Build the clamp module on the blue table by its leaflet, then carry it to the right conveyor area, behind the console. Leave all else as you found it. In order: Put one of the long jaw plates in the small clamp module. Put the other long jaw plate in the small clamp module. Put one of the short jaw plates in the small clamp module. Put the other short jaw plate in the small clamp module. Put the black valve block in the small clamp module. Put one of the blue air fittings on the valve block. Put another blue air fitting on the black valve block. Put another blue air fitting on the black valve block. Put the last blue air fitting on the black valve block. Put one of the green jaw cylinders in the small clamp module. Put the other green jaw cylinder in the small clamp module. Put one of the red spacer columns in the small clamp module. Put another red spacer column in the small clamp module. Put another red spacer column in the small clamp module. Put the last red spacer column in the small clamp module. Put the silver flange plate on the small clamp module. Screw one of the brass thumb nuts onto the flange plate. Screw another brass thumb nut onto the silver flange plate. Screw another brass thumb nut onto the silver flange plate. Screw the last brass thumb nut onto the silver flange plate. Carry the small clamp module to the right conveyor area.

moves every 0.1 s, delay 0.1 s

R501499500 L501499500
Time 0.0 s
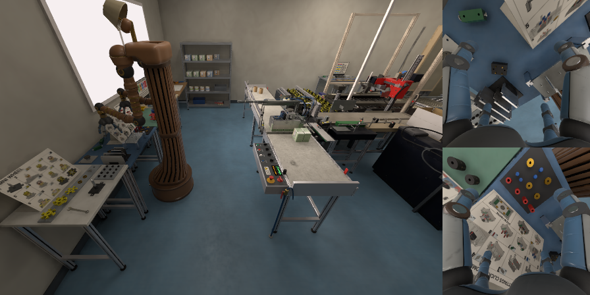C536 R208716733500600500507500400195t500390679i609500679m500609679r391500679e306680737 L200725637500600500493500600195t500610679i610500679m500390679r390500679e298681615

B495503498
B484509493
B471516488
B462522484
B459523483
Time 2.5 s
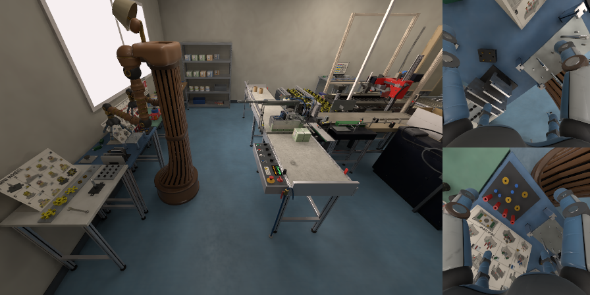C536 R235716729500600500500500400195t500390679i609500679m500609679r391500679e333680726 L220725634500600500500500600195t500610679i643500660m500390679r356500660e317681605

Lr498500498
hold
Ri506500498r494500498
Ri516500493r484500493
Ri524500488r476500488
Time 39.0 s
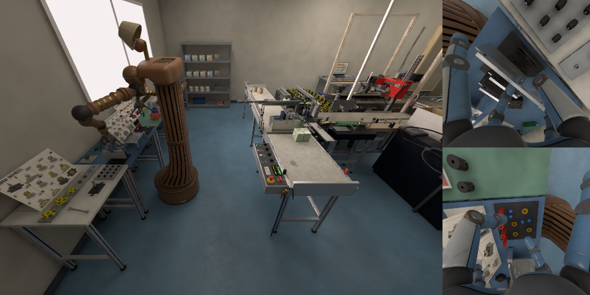C536 R236729760500600500566500425060t500460678i646500657m500540679r354500657e325670814 L228739580500600499499499400002t500510678i627500672m500489678r378500674e269610504

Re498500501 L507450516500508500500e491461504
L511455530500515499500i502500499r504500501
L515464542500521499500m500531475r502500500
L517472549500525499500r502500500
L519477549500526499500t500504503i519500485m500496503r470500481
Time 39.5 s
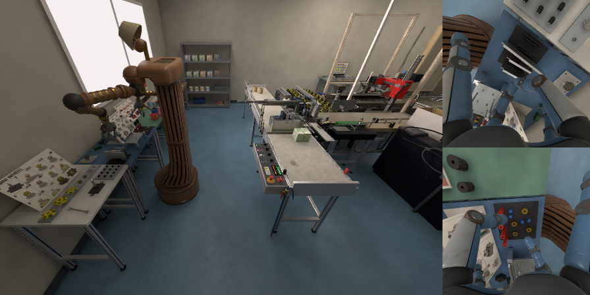C536 R236729760500600500566500425060t500460678i646500657m500540679r354500657e324669814 L235716598500600499468499405000t500506676i627500672m500494675r384500676e258594511

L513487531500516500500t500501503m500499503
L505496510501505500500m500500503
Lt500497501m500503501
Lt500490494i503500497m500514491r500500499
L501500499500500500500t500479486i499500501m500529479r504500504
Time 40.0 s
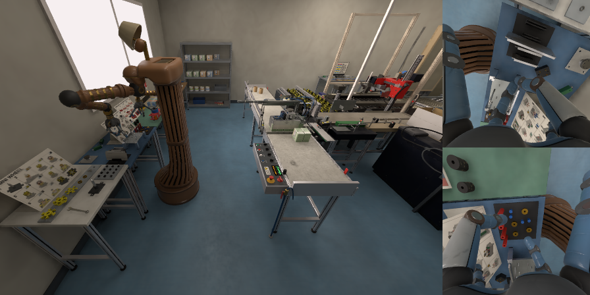C536 R236729760500600500566500425060t500460678i646500657m500540679r354500657e325669814 L238713606500600499454500411000t500508679i642500661m500492679r355500659e252593516

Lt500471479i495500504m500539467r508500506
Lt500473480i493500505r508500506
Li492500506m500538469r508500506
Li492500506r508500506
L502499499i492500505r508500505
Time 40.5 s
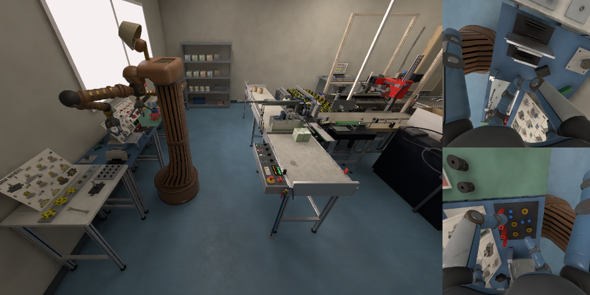C536 R236729760500600500566500425060t500460678i646500657m500540679r354500657e325669814 L238713606500600499454499411000t500506678i633500669m500493678r366500667e252593516

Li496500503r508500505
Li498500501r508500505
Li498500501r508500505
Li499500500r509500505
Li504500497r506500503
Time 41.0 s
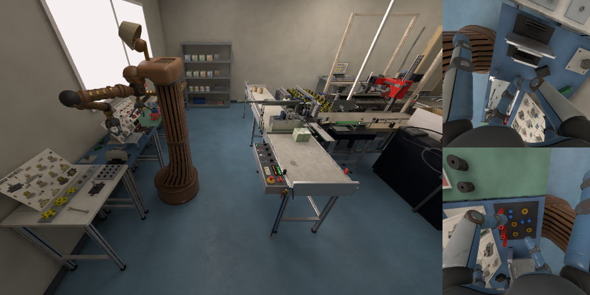C536 R236729760500600500566500425060t500460678i646500657m500540679r354500657e325669814 L238713606500600499454499411000t500506678i622500675m500493678r379500675e252593516

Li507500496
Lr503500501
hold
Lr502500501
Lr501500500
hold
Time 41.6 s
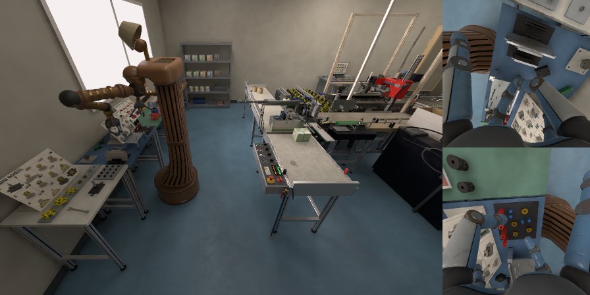C536 R236729760500600500566500425060t500460678i646500657m500540679r354500657e325669814 L238713606500600499454499411000t500506678i628500672m500493678r385500677e252593516

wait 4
L501491500t500477483i503500498m500534472r497500499
L501481500t500491492i505500496m500517487r486500493
L502475499t500508500i513500490m500496498r480500489
L501473500t500513502m500487501r479500487
L501476500501500500500t500511502i512500491r483500487
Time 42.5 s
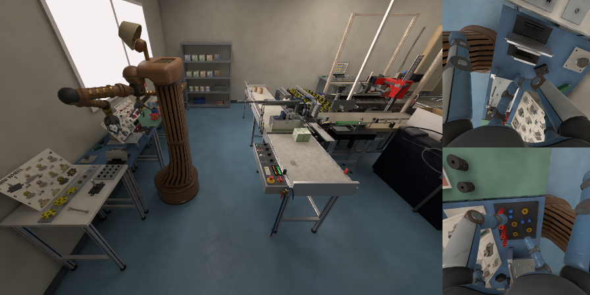C536 R236729760500600500566500425060t500460678i646500657m500540679r354500657e325669814 L238704606500600499454499411000t500510677i632500669m500492676r369500669e254585515

L501482499r488500491
L501490499
Li505500496
Li505500496
hold
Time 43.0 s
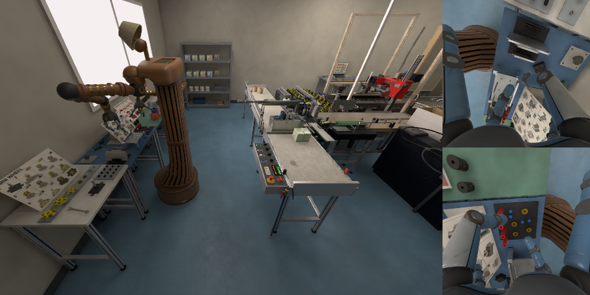C536 R236729760500600500566500425060t500460678i646500657m500540679r354500657e325669814 L238698606500600500454500411019t500519679i642500661m500481679r354500657e256581514

hold
hold
hold
hold
L504508495500496500500t500498499m500503499
L508518489500490500500t500494497i497500503m500508496r504500503e506514493
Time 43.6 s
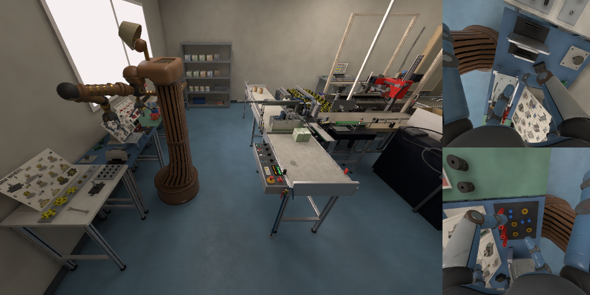C536 R236729760500600500566500425060t500460678i646500657m500540679r354500657e325669814 L238698606500600500455500411019t500519679i646500658m500480679r354500657e257582514

L511526484500486500500t500497499i499500500m500503499r501500500
L513532480500484501500t500495497i497500502m500507496r504500503
L515540478500481501500t500493496i494500505m500511494r506500505
L515546478500480500500t500503502i503500498m500496503r497500498
L513549482500484500500
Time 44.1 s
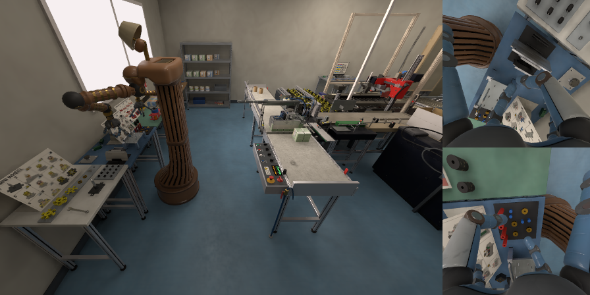C536 R236729760500600500566500425060t500460678i646500657m500540679r354500657e325669814 L244717596500600500485500401000t500511675i641500661m500492673r360500662e268601505

L510549487500488501500m500491505r495500496
L505544493
L502537498499498500500
L501528500
L501520501
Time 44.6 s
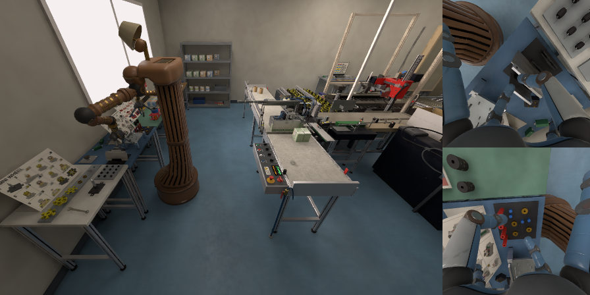C536 R236729760500600500566500425060t500460678i646500657m500540679r354500657e325669814 L247742591500600500500500400016t500518679i646500658m500482679r354500657e272620504

L501510501
hold
hold
hold
hold
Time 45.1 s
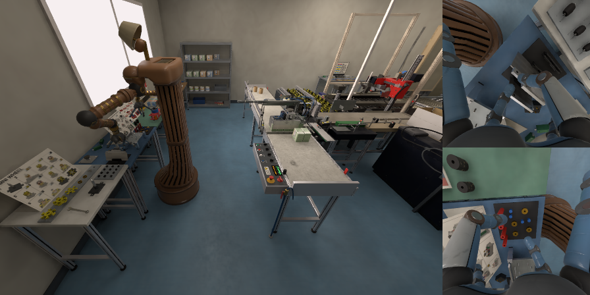C536 R236729760500600500566500425060t500460678i646500657m500540679r354500657e325669814 L247745591500600500500500400016t500518679i646500658m500482679r354500657e272623505

L501500500
hold
L501500500
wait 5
L501507499500501500500
L502515497
L502516494
L501512490e503502499
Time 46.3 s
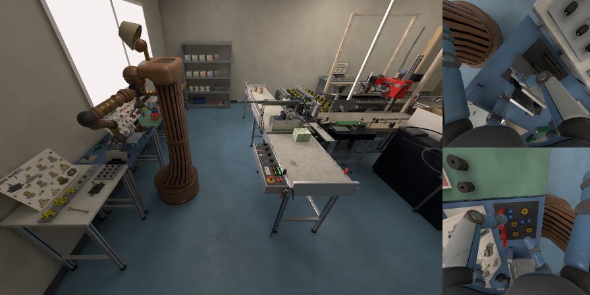C536 R236729760500600500566500425060t500460678i646500657m500540679r354500657e325669814 L247750590500600500499500400016t500518679i646500658m500482679r354500657e273625505

L501505485e505493496
L500498482e509488493
L496496482e515494492
L491498486e517503493
L486499492e506504498
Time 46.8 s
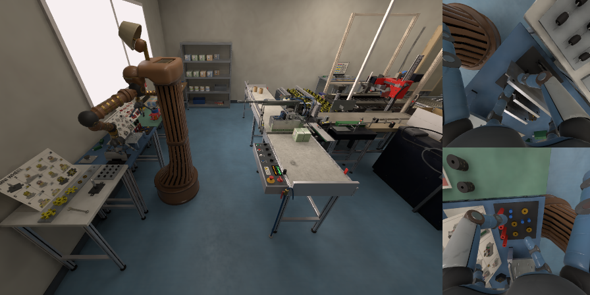C536 R236729760500600500566500425060t500460678i646500657m500540679r354500657e325669814 L246751582500600500499500400016t500518679i646500658m500482679r354500657e279623501

L482500498
L480499501
L480499501
L481499501
L482499500
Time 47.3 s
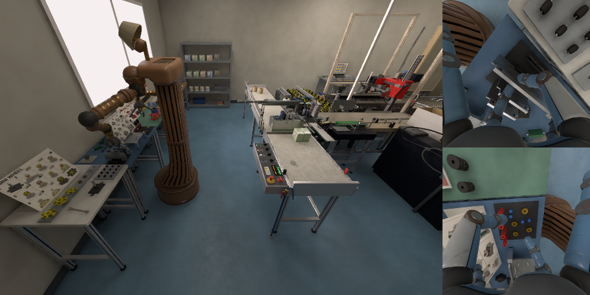C536 R236729760500600500566500425060t500460678i646500657m500540679r354500657e324669814 L235751581500600500499500400016t500518679i646500658m500482679r354500657e274623504

L483499500
L484500500
L491500500
hold
L501499500
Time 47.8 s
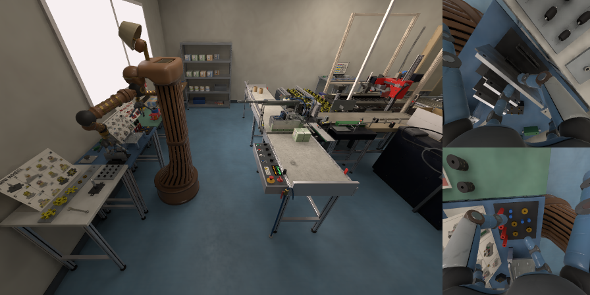C536 R236729760500600500566500425060t500460678i646500657m500540679r354500657e325669814 L227752581500600500499500400016t500518679i646500658m500482679r354500657e270623506

hold
hold
hold
L501500502t500495500m500505500
L501500503
